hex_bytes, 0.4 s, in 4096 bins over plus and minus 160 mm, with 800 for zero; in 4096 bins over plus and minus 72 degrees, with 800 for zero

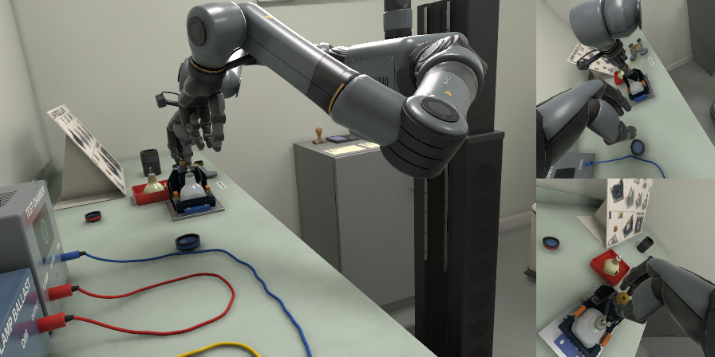R -233 201 1005, 0 100 -1, -57 0 82, 26, tips 16 26 123, 25 68 124, 6 67 124, -13 42 57. L -123 129 775, 0 100 0, 57 0 -82, 31, tips 16 -23 124, 26 -70 125, 6 -71 125, -13 -41 66. Base. Camera 322, -3 26 96, 99 10 0

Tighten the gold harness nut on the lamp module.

7FF8068018008006C0B028007F880E8038118018008228017FE7E984E800800800800800800AE8800800800800800800800800800800800800800800800
